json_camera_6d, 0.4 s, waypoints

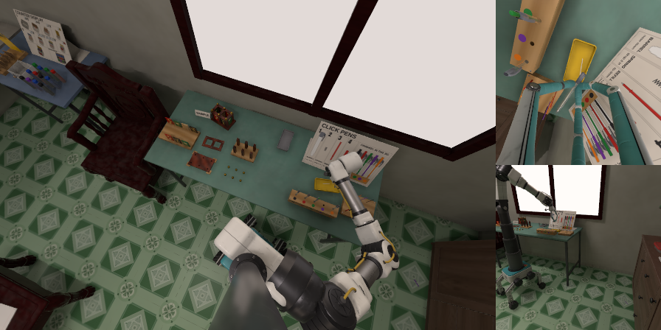R 486 78 1177, 18 30 94, 34 -91 23, 2, tips 0 -14 199, 2 2 199, -4 2 199. Base. Head 39 69. Camera 2039, 0 -36 -93
{"arm": {"position": [0.486, 0.078, 1.177], "rotation": [-0.923, -0.280, 0.265, 0.342, -0.911, 0.230], "gripper": 0.002, "thumb": [0.000, -0.014, 0.199], "index": [0.002, 0.002, 0.199], "middle": [-0.004, 0.002, 0.199]}, "base": [0.000, 0.000, 0.000], "head": [0.683, 1.200]}

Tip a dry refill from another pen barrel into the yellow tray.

{"arm": {"position": [0.486, 0.108, 1.255], "rotation": [-0.914, -0.141, 0.380, 0.282, -0.894, 0.347], "gripper": 0.000, "thumb": [0.000, -0.010, 0.198], "index": [-0.005, -0.003, 0.196], "middle": [0.003, -0.001, 0.197]}, "base": [0.000, 0.000, 0.000], "head": [0.683, 1.200]}
